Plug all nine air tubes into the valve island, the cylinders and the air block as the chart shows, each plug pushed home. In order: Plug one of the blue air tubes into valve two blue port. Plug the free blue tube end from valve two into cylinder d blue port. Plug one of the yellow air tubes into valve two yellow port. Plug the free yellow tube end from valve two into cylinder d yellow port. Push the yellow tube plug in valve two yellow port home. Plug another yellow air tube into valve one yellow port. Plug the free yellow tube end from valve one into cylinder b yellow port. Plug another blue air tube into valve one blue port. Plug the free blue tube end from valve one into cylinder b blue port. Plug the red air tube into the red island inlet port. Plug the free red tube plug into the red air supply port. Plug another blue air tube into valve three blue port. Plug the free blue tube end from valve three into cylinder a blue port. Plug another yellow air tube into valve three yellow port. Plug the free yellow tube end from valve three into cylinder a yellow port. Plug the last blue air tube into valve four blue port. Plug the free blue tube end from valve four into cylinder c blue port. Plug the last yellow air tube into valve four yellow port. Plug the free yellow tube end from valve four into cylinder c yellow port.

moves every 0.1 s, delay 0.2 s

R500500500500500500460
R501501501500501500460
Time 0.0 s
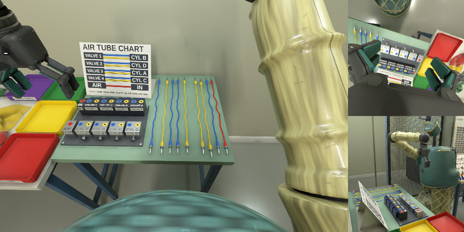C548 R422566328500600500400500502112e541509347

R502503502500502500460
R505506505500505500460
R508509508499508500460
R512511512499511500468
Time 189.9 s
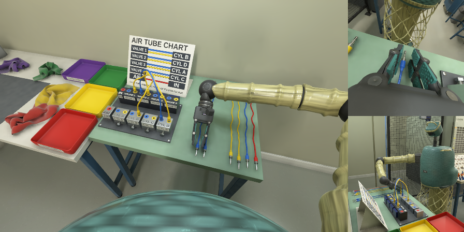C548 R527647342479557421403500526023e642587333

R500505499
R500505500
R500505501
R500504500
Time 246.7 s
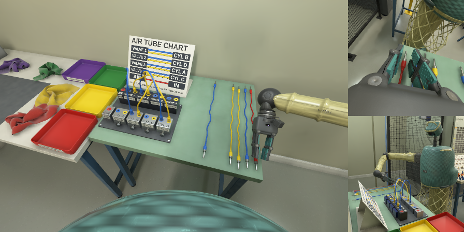C548 R587646327480558421403500525023e675577287

R499505499500501500500
R500505499
R500504500
R499504500
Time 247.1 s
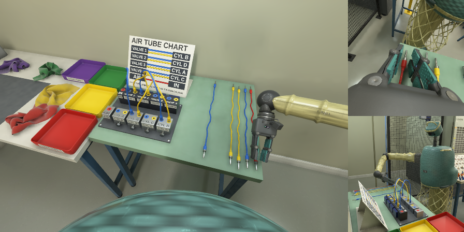C548 R586648326479558421403500526023e675577287

R498505500
R499505499
R500503500
R500500500
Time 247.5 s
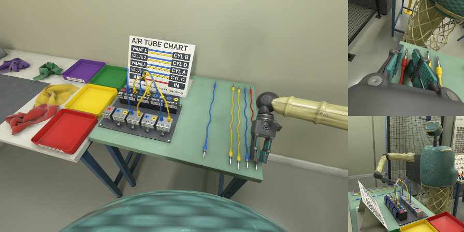C548 R586650326479558421403500526023e675578288

R500500500500500500500
hold
hold
hold
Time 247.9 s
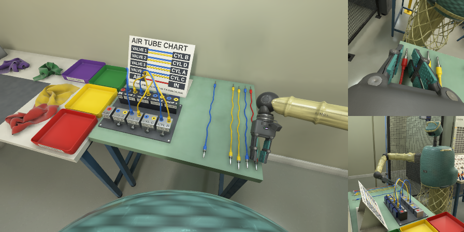C548 R586650326479557421403500526023e675578288

hold
R499500499500500500490
R499500499500500500490
R500500499500500500477
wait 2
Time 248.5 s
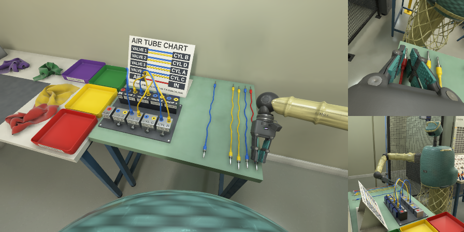C548 R586650326479557421403500526013e675578288

R499499500
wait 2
R500497500
R500494500
R500489499
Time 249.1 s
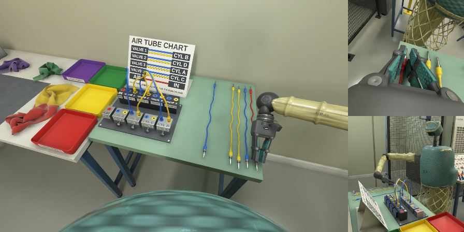C548 R586650326479557421403500526012e675578288

R500484499
R500479500
R499474501500499500500
R499470501
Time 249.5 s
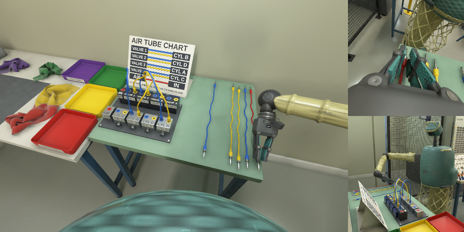C548 R587646326479557421403500526012e676576286

R500467502
R501466501500500500500
R501467501501500500500
R501466502
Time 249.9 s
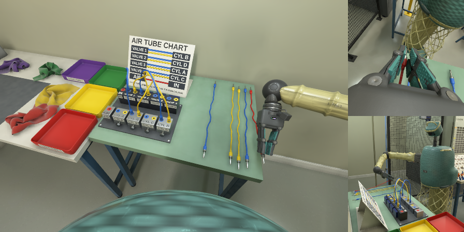C548 R587633326479558421403500525012e677573284

R500465503501500499500
R500465503501500499500
R501466503501500500500e501494497
R502467503501500500500
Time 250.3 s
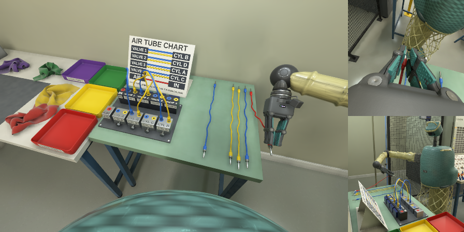C548 R587618327479560422403500526012e677568282

R502467502501500500500
R501467502501500499500
R500468503501500499500
R500469504502500499500
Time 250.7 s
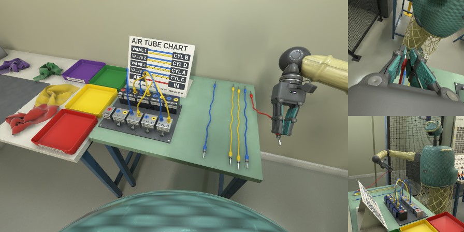C548 R588604328479562424403499526012e678565280

R500471505
R500471505501500500500e497479501
R500471505502501499500e496470499
R500469506503501499500e495467497
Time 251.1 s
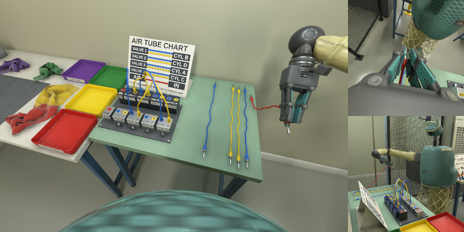C548 R589590330480564426403500526012e677561281

R501469506503501499500e494467496
R501468506503501499500e493466496
R501467507503501499500e492464495
R500467506503501499500e491462495
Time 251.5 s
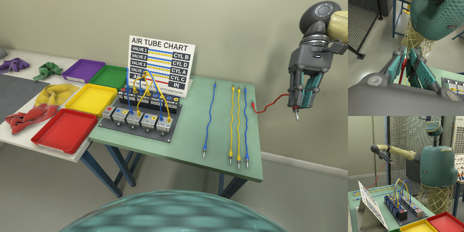C548 R589576333479567428404500527012e675546280

R500466505503501499500e490462493
R500465504503501498500e488461490
R501466503503501498500e486460488
R500465503503502499500e486460487
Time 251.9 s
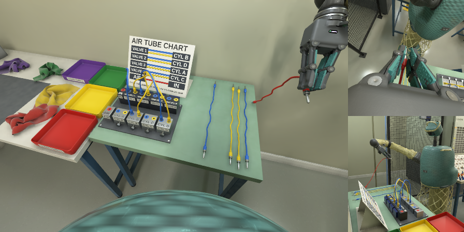C548 R590562336479570432404500529012e672531277

R498465502503502499500e486462487
R497466502503503498500e485466488
R496466502503503499500e484468488
R495466502503503499500e484469488
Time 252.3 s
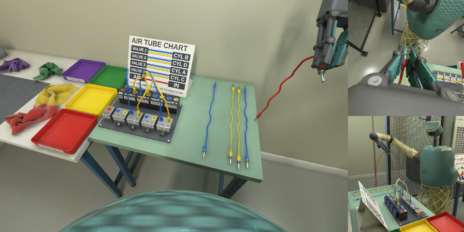C548 R590547337478573436405500532012e665514272

R494466501503504498500e483469488
R494466502503505498500e483471488
R495467504503505499500e482473489
R495469504503506499500e489484493
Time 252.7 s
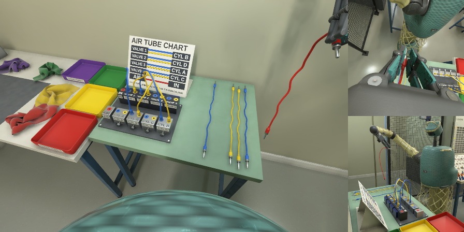C548 R589532338476577440407500537012e658500266

R491471504504509498500e500500500
R484477502504511497500e506509505
R477486500503512498500e507511506
R470494499503512499500e506509505
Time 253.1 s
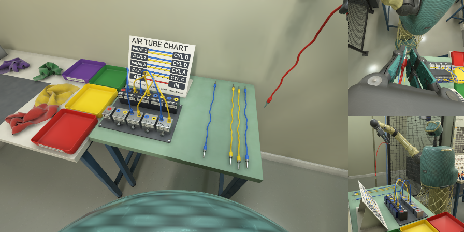C548 R586518340472580447412500547012e654493264

R467497498503511499500e504507506
R466498497502511499500e502505507
R467500497501510499500e500503507
R466500497501509499500e498501508
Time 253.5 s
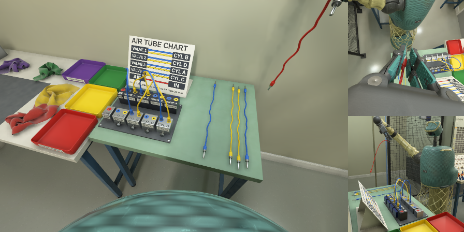C548 R574514339467584457421500561012e656497266

R465499497502509500500e497500508
R464498496502509500500e497501510
R465499495501508499500e498505515
R467500497501508499500e499508518
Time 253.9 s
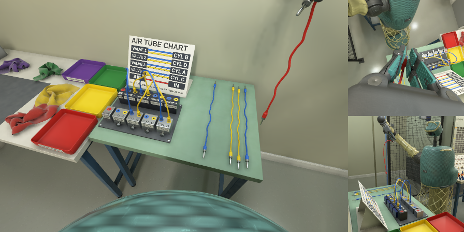C548 R560514338463585463430500572012e655497270

R467501497501508500500e498508520
R467500497501507500500e497507521
R467498497501507500500e494506523
R466499498501508499500e492505524
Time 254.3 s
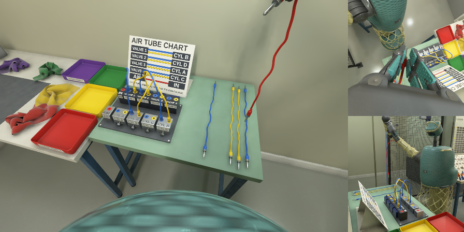C548 R545514336460587470440500580012e654499277

R466500498500507499500
R465500499500507500500
R463499499501507500500e484491515
R463500498501507499500e484495520
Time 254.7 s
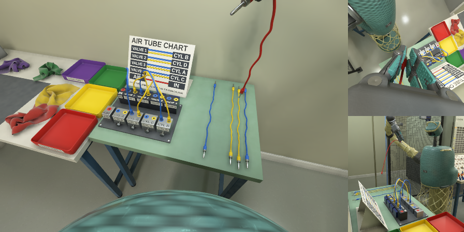C548 R531513335459588475448501586012e649499286

R464501500501507499500
R465501500501507499500
R466500498501506499500e480490513
R466501498501506499500e481495518
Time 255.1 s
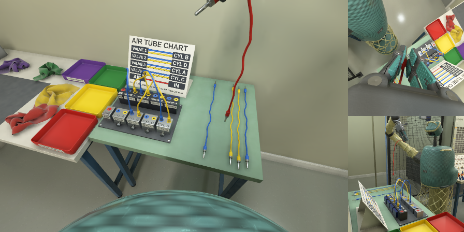C549 R515513335458588480458501591012e642494292

R467502501501507499500
R468502501500506499500
R466500499501506499500
R465501500501506499500e477493516
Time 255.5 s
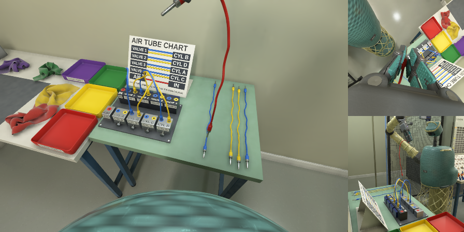C549 R500514335458590485467500594012e632489298

R466501501501506500500
R467502503500506500500e476492512
R467500500500505500500
R465499499500505499500
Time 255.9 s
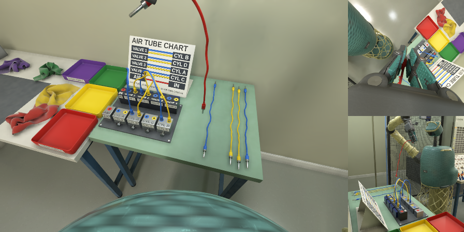C548 R486514335458590490476500597012e622485303

R465500501501506499500e471490510
R466502501501506499500e473496515
R467502501500505500500
R468503500500505500500
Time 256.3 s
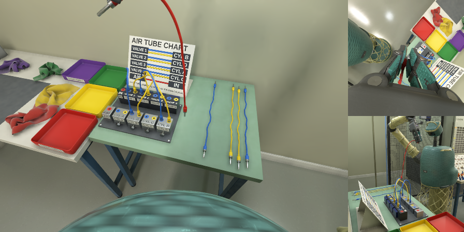C548 R471514336459591493484500599012e609480308

R468504498501505499500
R467505499501505499500
R467504502500505499500
R466504503500505499500e468493504
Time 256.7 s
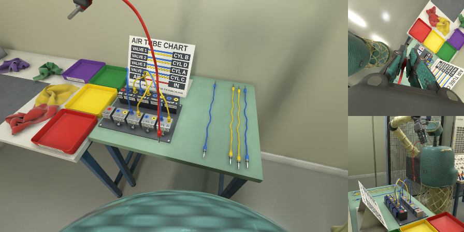C548 R457515335460591496491500600012e596476311

R466503502500505499500e467500512
R472503501501504499500
R486502501
hold
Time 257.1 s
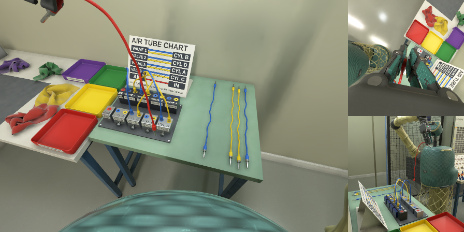C548 R442517336462592499499501600012e582473314

hold
R501499500
hold
hold
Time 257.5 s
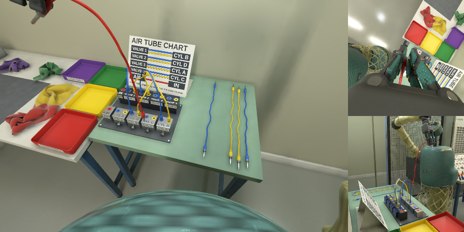C548 R438518336462592501501500600012e578473314

R499500500
hold
hold
hold
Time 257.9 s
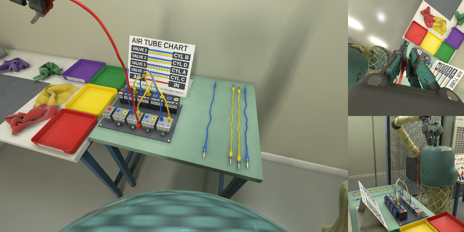C548 R438518337462592501501500600012e578473314

hold
hold
R486502499500503499500
R472504499500505498500
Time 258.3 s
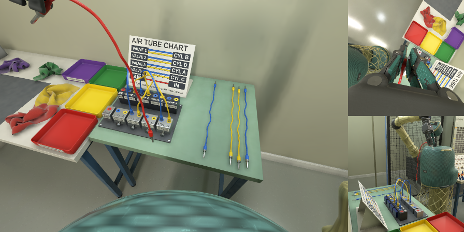C548 R438518337462592501501500600012e578473314

R463506500500504496500
R464508502500504496500
R469513501500504496500
R474518499500504495500
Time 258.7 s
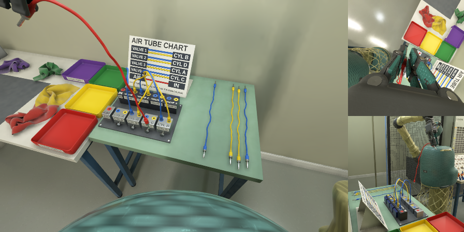C548 R428519337465594502506500600012e567471314

R478524499500503494500
R481530500499502493500
R486533501499502493500
R488533501499502493500
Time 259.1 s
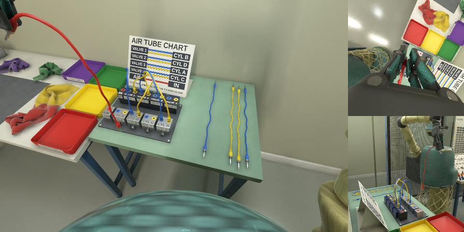C548 R416527337472596503511500599012e550471314

R487532499500501493500e472505501
R486533498500501493500
R487533498499501493500
R489533500499501493500e474515510
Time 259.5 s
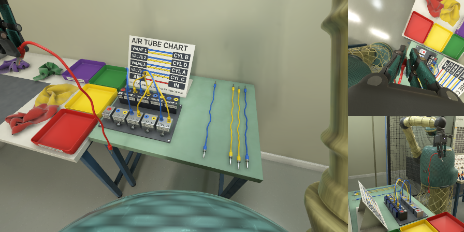C548 R410542337483599502514500599012e538473316

R490529501499502494500e477519515
R490525501499502494500
R491520500500501495500
R491516499500500496500
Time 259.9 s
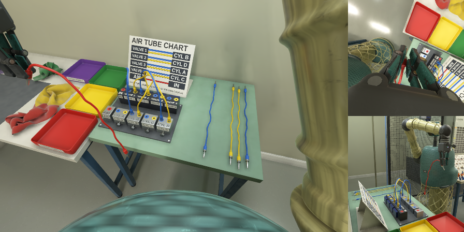C548 R405556337493600501516500599012e527479320

R494510500
R497507500500501499500
R499503500500501499500
hold
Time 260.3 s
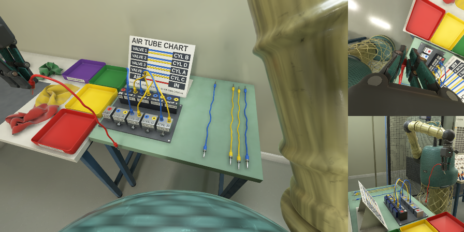C548 R401563337499600500516500599012e519483321

hold
hold
hold
R500499499
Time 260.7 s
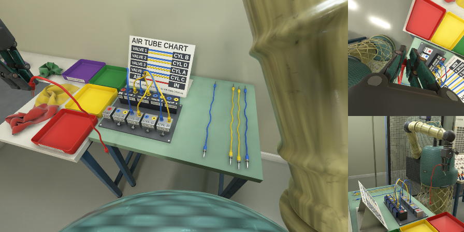C548 R401564337500600500517500599012e518484321

R501499499
R501499499
hold
hold
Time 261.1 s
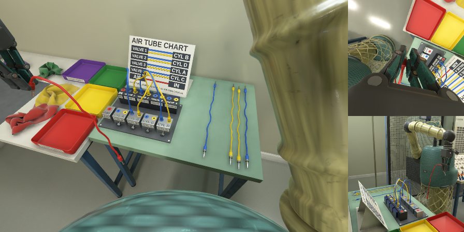C548 R401564337500600500517500599012e518483321

hold
hold
hold
hold
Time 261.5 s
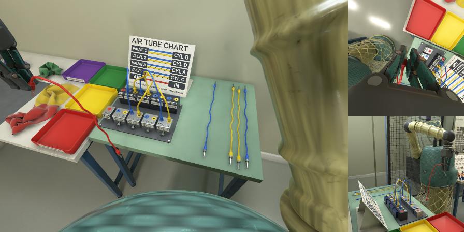C548 R401564337500600500517500599012e518483321

hold
hold
hold
hold
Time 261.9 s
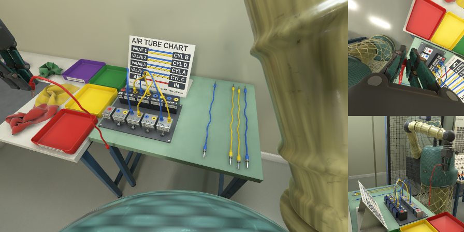C548 R401564337500600500517500599012e518483321

hold
hold
hold
hold
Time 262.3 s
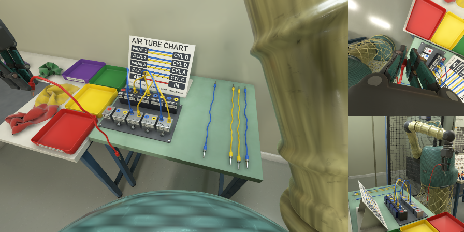C548 R401564337500600500517500599012e518483321

hold
hold
hold
hold
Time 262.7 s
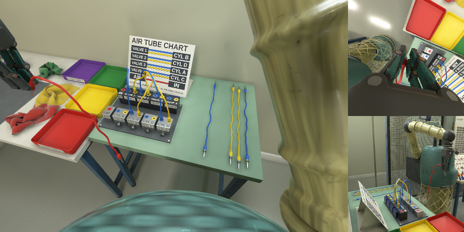C548 R401564337500600500517500599012e518483321

hold
hold
hold
hold
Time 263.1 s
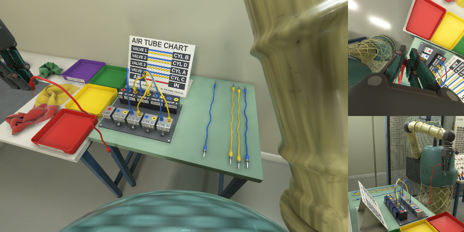C548 R401564337500600500517500599012e518483321

hold
hold
hold
hold
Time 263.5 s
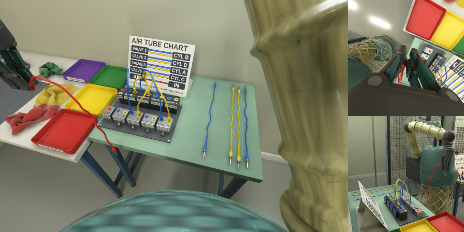C548 R401564337500600500517500599012e518483321

hold
hold
hold
hold
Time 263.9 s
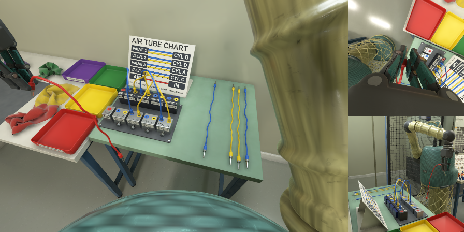C548 R401564337500600500517500599012e518483321

hold
hold
R502501502499499499500
R503504506499497498500
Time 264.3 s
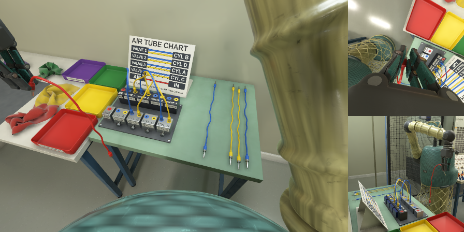C548 R401564337500600500517500599012e518483321

R504510511499495496500
R505515516499494494500
R507519519500493492500
R508521521500491491500
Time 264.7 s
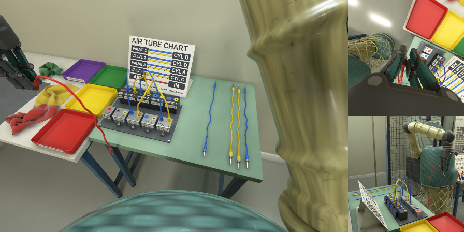C548 R402566339503600499513501599012e517486323

R508521521500490491500
R508520523500490491500
R507518523501491491500e490523514
R506516524502491491500
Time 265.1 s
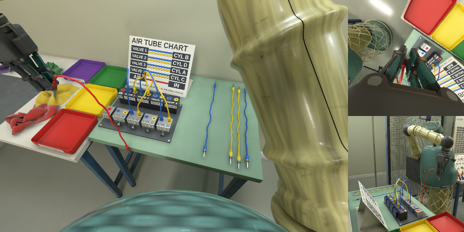C548 R406575348515599499500501600012e513493327

R506515526502490491500e488520509
R505513526502490492500e490524512
R505514527502490492500e492527515
R506516528502491492500
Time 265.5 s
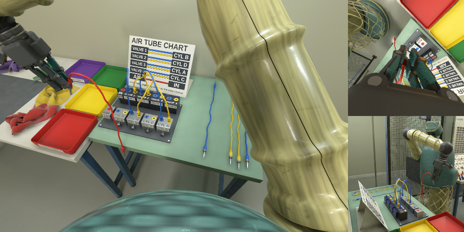C548 R408582359528596503486501599012e508502332

R506516527502491492500
R504515525503491493500
R506514525503491494500
R508515526503491495500e498516508
